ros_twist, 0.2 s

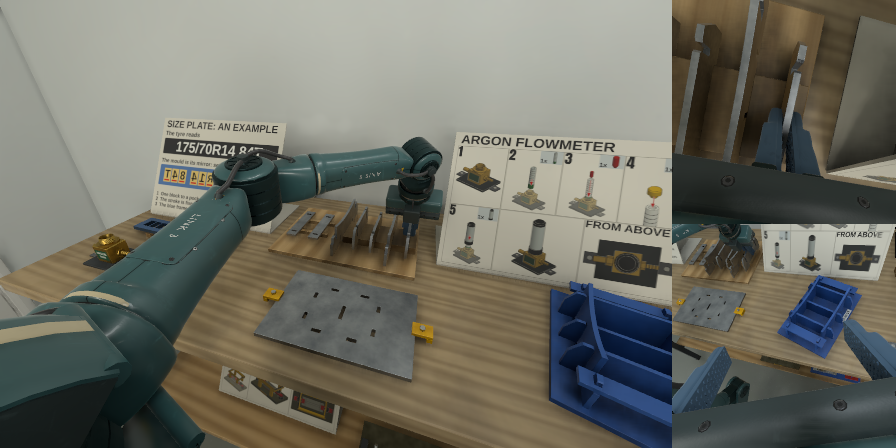R 302 -239 327, 62 51 -60, 64 -77 1, 110. L 664 210 51, 38 10 -92, 27 -96 1, 6. Base. Head 34 28. Camera 105 51 367, 73 49 -48, 56 -83 0

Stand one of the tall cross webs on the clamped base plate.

right_twist: {linear: {x: 0.000, y: 0.000, z: 0.000}, angular: {x: 0.00, y: 0.00, z: 0.00}}
right_gripper: {position: 0.110}
left_twist: {linear: {x: -0.002, y: -0.001, z: 0.055}, angular: {x: 0.00, y: 0.00, z: 0.00}}
left_gripper: {position: 0.000}
cmd_vel: {linear: {x: 0.000, y: 0.000}, angular: {z: 0.00}}
head: {pan: 0.00, tilt: 0.00}
